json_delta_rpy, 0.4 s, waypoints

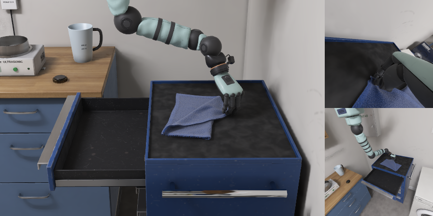R 150 464 976, 0 1 -100, 83 55 1, 0, tips 14 36 124, 21 50 125, 5 50 125, -11 47 121, -28 49 109. Base. Camera 1622 228 1710, -90 -1 -44, 0 100 -1

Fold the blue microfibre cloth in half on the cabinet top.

{"arm": {"position": {"x": -5.0, "y": -7.0, "z": 15.6}, "rotation": {"roll": 0.0, "pitch": -0.5, "yaw": 1.2}, "thumb": {"thumb_x": 7.9, "thumb_y": 45.3, "thumb_z": -27.2}, "index": {"index_x": -2.1, "index_y": -26.9, "index_z": -14.4}, "middle": {"middle_x": 0.0, "middle_y": -12.7, "middle_z": -6.9}, "ring": {"ring_x": 0.0, "ring_y": 0.2, "ring_z": 0.4}, "little": {"little_x": 0.0, "little_y": 0.1, "little_z": 0.0}}, "base": {"forward": -0.2, "left": 0.0, "turn_left": 0.0}}
